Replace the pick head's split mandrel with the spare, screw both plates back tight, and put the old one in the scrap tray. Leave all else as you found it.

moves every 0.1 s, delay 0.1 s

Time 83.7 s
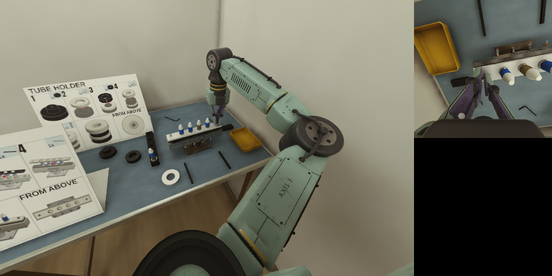C543 R514589382500600500405500469004e562552310 E484543

R500497500500486500500
hold
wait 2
R500500500500500500500
hold
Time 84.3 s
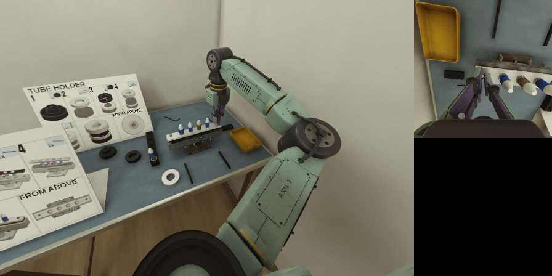C543 R515589382500600500414500449004e562554310 E484543

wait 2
R500499500500504500510
R500498500500512500509
R500498501501529500500e500494498
R500499501500545500500
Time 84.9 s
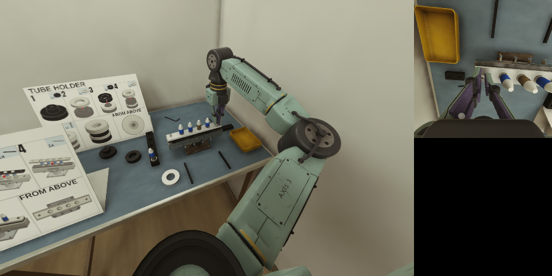C543 R515588382500600500410500456009e562554310 E484543

R500500501500553500500e499492498
R500501501500554500500
R500501500500555500500e500490496
R500501500500556500500
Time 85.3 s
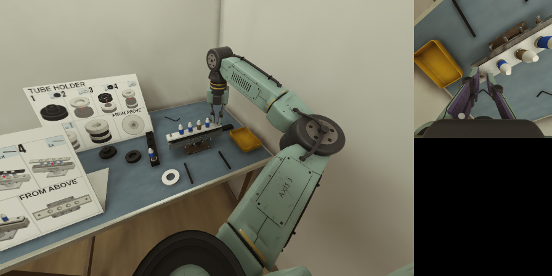C543 R514588382500600500403500523015e562551309 E484543

R501500500500554500500e499489496
R501500501500555500500
R501500501500555500500e498488496
R500500501500555500500
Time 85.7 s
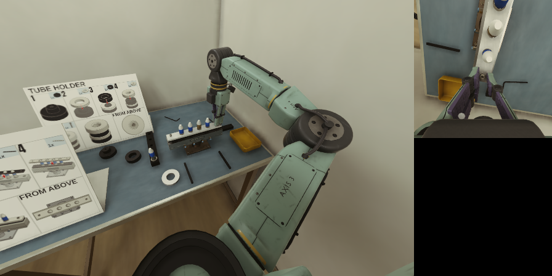C543 R515588382500600500449500586015e561547308 E484543

R501500500500554500500e498488496
R501500500500555500500
R501500499500555500500e498486494
R501501499500555500500e499493497
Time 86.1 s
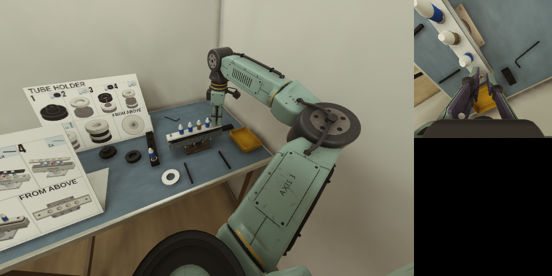C543 R515588383500600500526500596015e561542306 E484543

R501500499500555500500e501500499
R501501500500551500500
R500500500500533500500
R500500500500512500500
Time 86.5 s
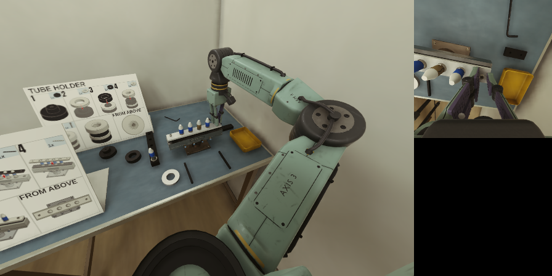C543 R515589382500600500587500550015e560541305 E484543

R500500500
R500500500500500500500
R500500500
R500500500500499500485
R500500500500495500500
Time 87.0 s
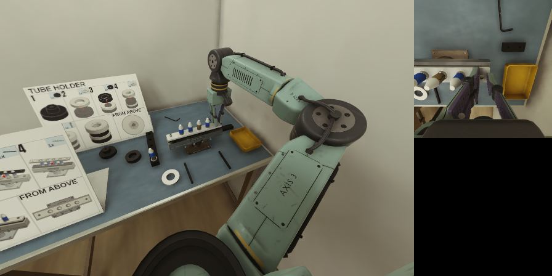C543 R515589382500600500591500540015e560540305 E484543

R500500500500489500500
R500500500500472500500e501504501
R500500501500455500500
R500500501500447500500e502511504
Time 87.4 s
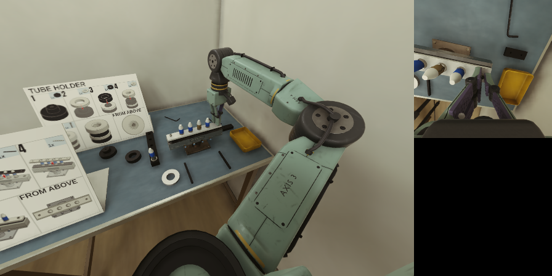C543 R515588382500600500576500565005e561541305 E484543

R499500501500445500500
R499500500500446500500e502510503
R499500500500446500500
R499500500500445500500e502510502
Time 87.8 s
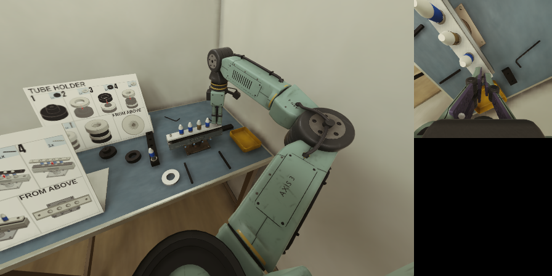C543 R515588382500600500507500600004e561546307 E484543

R499500500500446500500
R499500500500446500500e501509502
R499501500500446500500e500504502
R500500499500446500500e501495497
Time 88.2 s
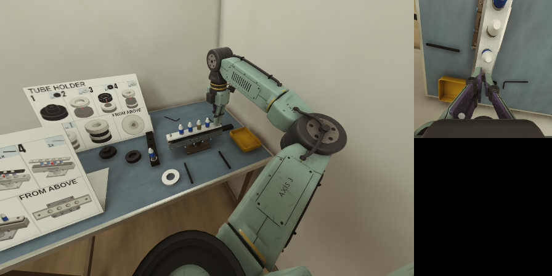C543 R515588382500600500434500575004e562550309 E484543

R500500499500445501500e501497498
R500500499500444501500
R500500500500446500500e501508502
R499500499500445500500
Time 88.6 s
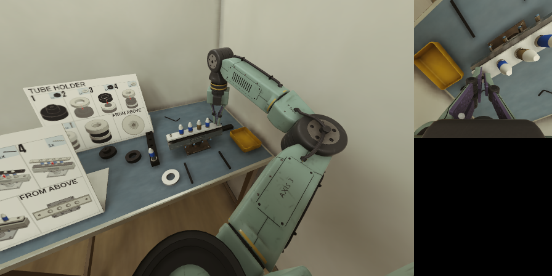C543 R515588382500600500400500506004e562551309 E484543

R500500499500449500500e500507503
R500499500500467500500
R500497500
R500498500500498500500
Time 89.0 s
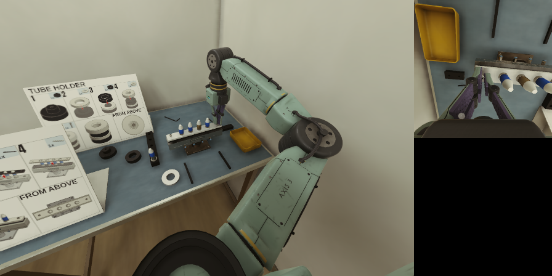C543 R514588382500600500413500450004e562554310 E484543

hold
hold
R500501500
R500502500500500500512
hold
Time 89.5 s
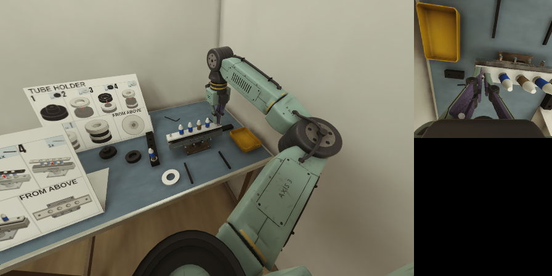C543 R514588382500600500414500450004e562554310 E484543

R500501500
hold
hold
hold
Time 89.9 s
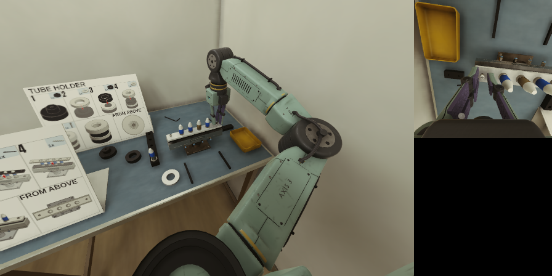C543 R514588382500600500414500449018e562554310 E484543

hold
hold
R500499500
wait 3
R500495500
R500487500
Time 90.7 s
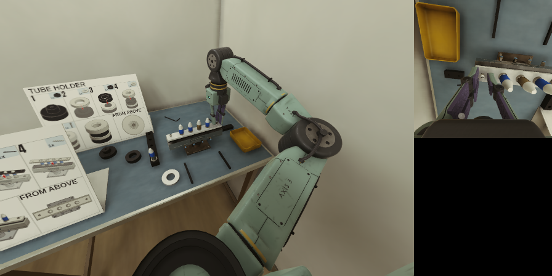C543 R514588382500600500414500449018e562554310 E484543

R499477499500502500500
R497470498500506500530e492481500
R491473496500517500500e491480500
R485480494500529500500e492482500
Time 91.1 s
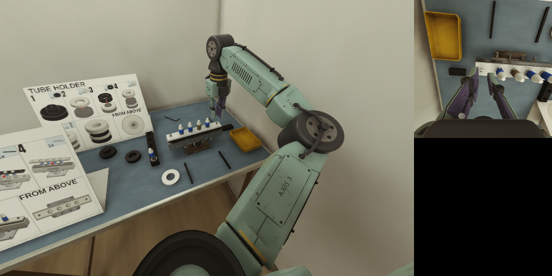C543 R514578381500600500411500455020e560549310 E484543

R479490491500541500500e494485499
R475497489500549500500e494485498
R473500488500554500500e494485497
R474500489500553500500e493484498
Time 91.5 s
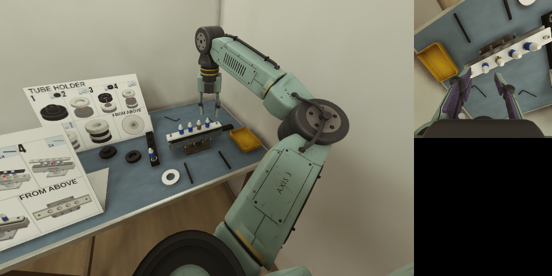C543 R505574377500600500401500515048e557542309 E484543

R473500488500554500500e492482497
R474501489500552500500e491483497
R479507491500543501500e495496501
R484514493500532501500e500508505
